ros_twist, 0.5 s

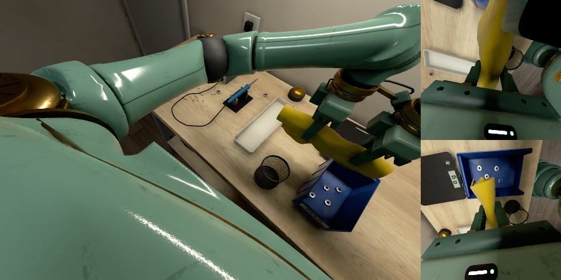R 434 -136 197, -5 0 -100, -100 0 5, 22. L 435 -20 200, -9 0 -100, -100 0 9, 41. Base. Head 38 60. Camera 98 41 543, 39 31 -87, 61 -79 0

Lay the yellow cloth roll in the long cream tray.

right_twist: {linear: {x: 0.000, y: 0.000, z: 0.000}, angular: {x: 0.00, y: 0.00, z: 0.00}}
right_gripper: {position: 0.018}
left_twist: {linear: {x: 0.000, y: 0.000, z: 0.000}, angular: {x: 0.00, y: 0.00, z: 0.00}}
left_gripper: {position: 0.037}
cmd_vel: {linear: {x: 0.000, y: 0.000}, angular: {z: 0.041}}
head: {pan: 0.00, tilt: 0.00}
